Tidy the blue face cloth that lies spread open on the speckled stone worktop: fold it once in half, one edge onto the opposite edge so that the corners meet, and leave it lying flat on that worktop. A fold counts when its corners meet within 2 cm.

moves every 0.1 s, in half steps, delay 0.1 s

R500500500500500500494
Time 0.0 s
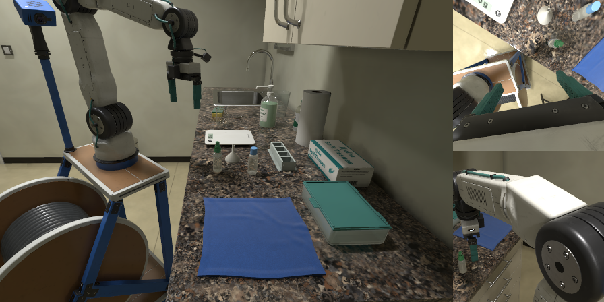C525 R466549439500600500575500434110

R504504492500502500500
R507510480500508500482
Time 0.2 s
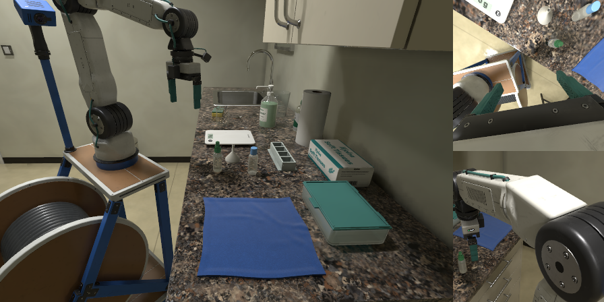C525 R467549439500600500575500434110

R514518463500514500500
R522526449500518500466
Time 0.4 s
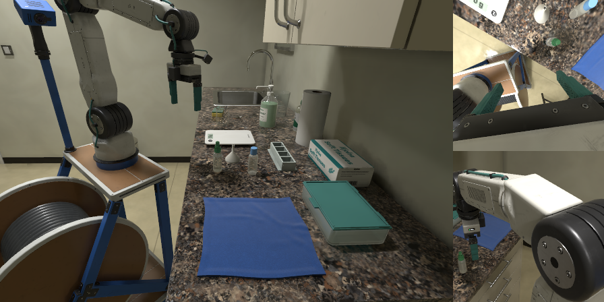C525 R468551435500600500571500430093

R529534434500522500500
R533540423500526500484
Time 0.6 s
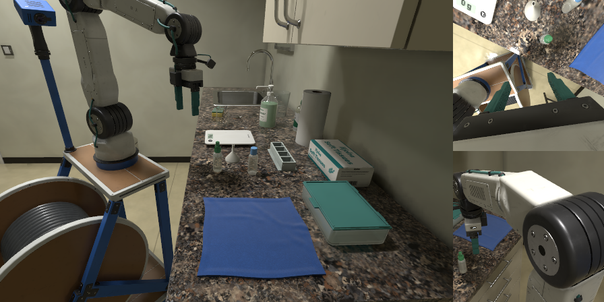C525 R471554428500600500565500424076

R534546419500530500500
R534546419498530501484
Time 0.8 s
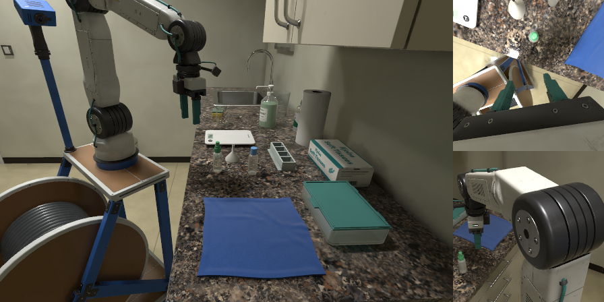C525 R475559419500600501556500417060

R533548422498530501500
R533552422499530498488
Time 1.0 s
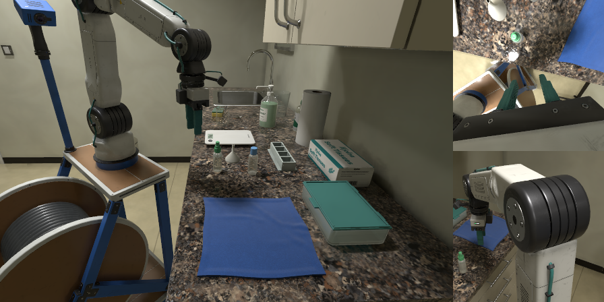C525 R478563412499600500549500413044

R533556423499528498500
R532560426498528501500
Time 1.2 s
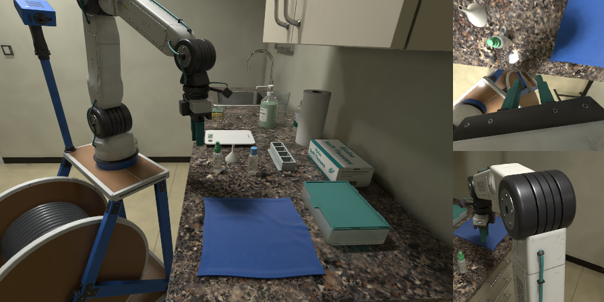C525 R481569404500600501539500408032

R530566431498530501500
R527570436499530498500
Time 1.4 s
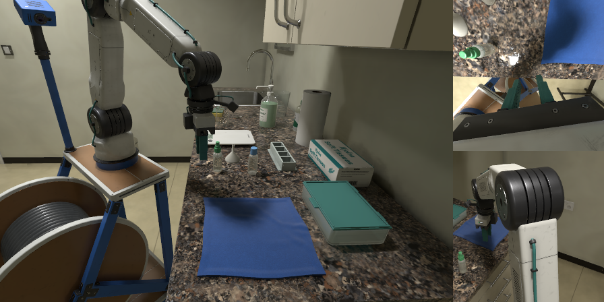C525 R485576396499600500529500404032

R523570447499528498500
R516566462498524501500
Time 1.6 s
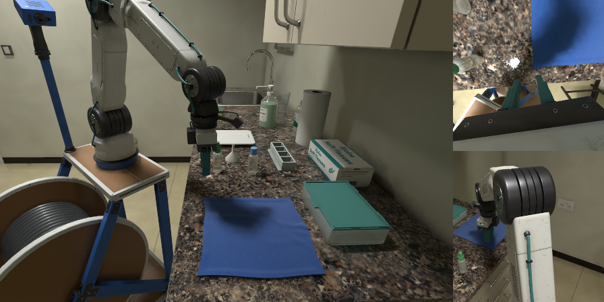C525 R488584389500600501518501402032

R509554478498518501500
R506542487499512498500
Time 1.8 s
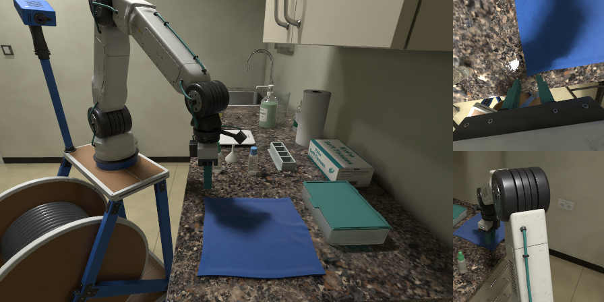C525 R489591386499600500509500400032

R502528495499508498500
R500516500500506500500
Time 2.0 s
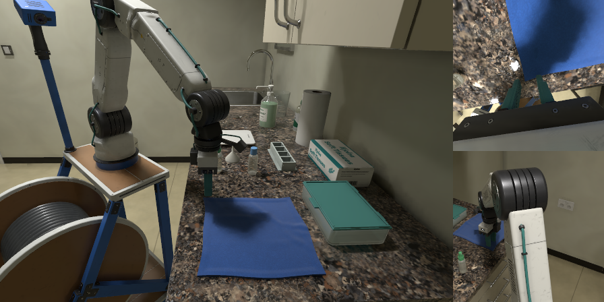C525 R490595384500600500505500400032

hold
R500502500
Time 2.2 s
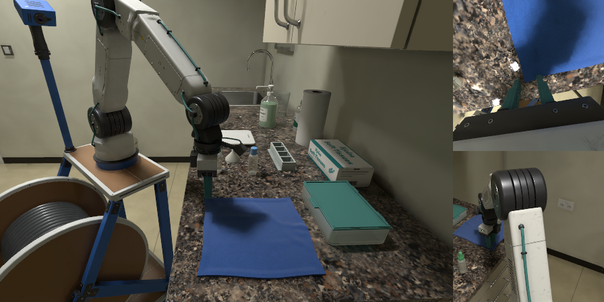C525 R490596385500600500503500400032

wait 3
R500502500
R498506501
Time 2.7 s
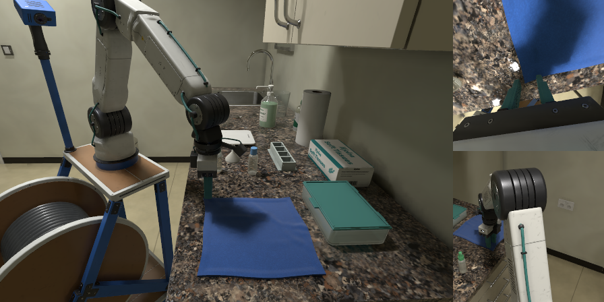C525 R490597384500600500503500400032

R496510501
R496512500
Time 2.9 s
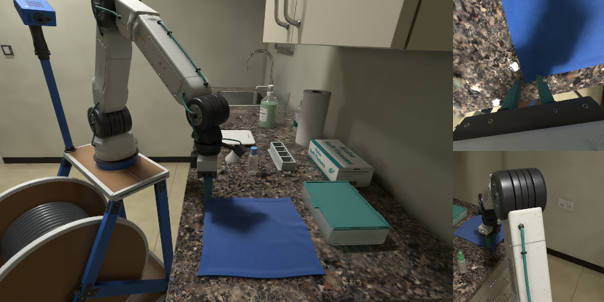C525 R490597385500600500504500400032

R497510499
R498510501
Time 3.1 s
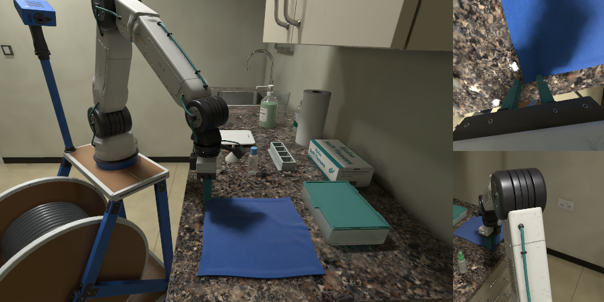C525 R489599385500600500504500400032

R498510501
R497510499
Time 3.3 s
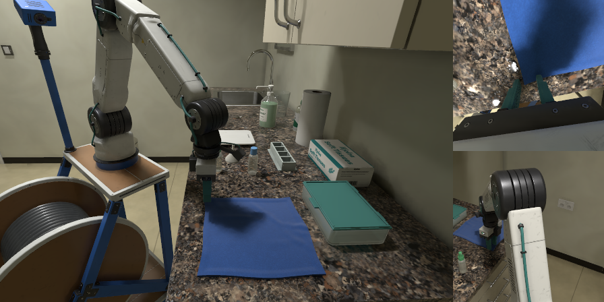C525 R489600385500600500504500400032

R497510499
R498510501
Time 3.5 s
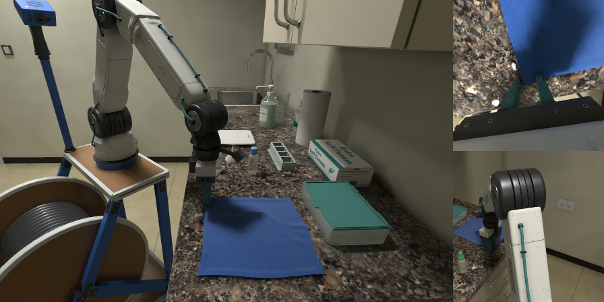C525 R489601384500600500504500400032

R499512503
R498512501
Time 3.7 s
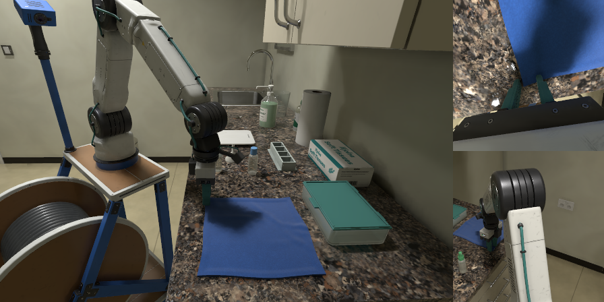C525 R489602384500600500504500400032

R500512500
R500500500
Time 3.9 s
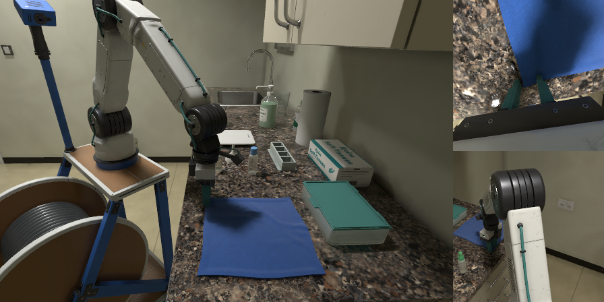C525 R489603384500600500504500400032

hold
hold
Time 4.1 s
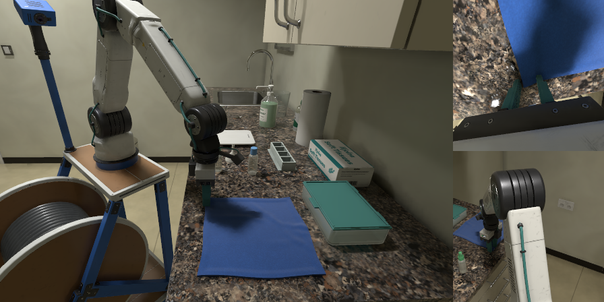C525 R489603384500600500504500400032

hold
hold
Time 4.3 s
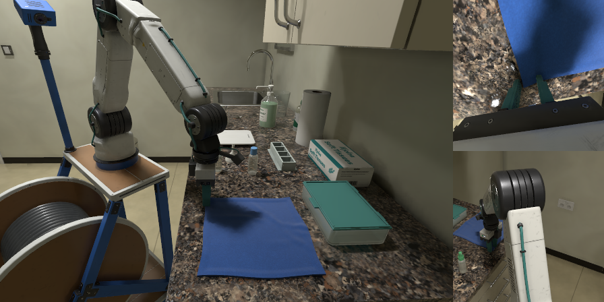C525 R489603384500600500504500400032

hold
R500502500500500500497
R499502498
R500502496
R500502494
